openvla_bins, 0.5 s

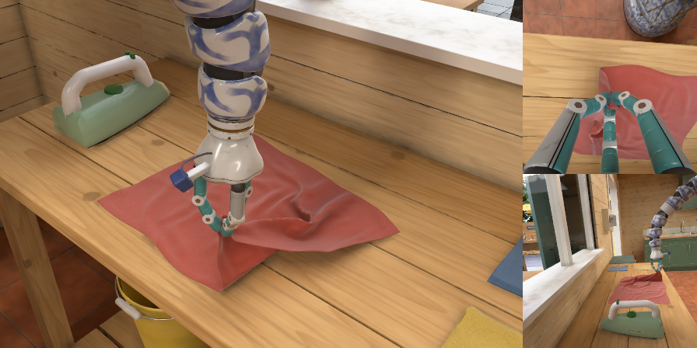R -51 71 790, -8 84 53, -39 -51 77, 0, tips 0 -6 147, 6 6 148, -8 5 148. Camera 610, -1 -82 -57

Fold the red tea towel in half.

91 96 148 125 63 99 81 128 128 128 128 128 128 128 128 128
